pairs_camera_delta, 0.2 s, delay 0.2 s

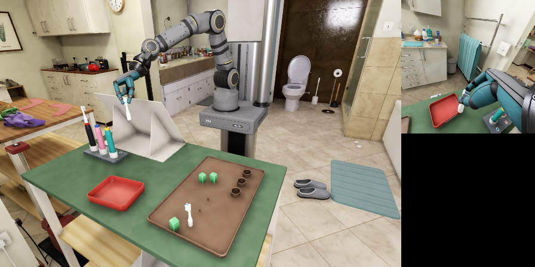R -257 -112 707, 16 98 -14, -97 13 -18, 1, tips 13 29 105, 14 47 106, 6 38 53. Base. Camera 507, -4 -90 -43

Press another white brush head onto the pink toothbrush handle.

position x=-93 y=-40 z=+56 rotation rx=+1.2 ry=+19.2 rz=+9.3 grip=-1 thumb thumb_x=+3 thumb_y=+20 thumb_z=-8 index index_x=+3 index_y=-22 index_z=-10 middle middle_x=+0 middle_y=+0 middle_z=+0 | base forward=+0 left=+0 turn_left=+0.0
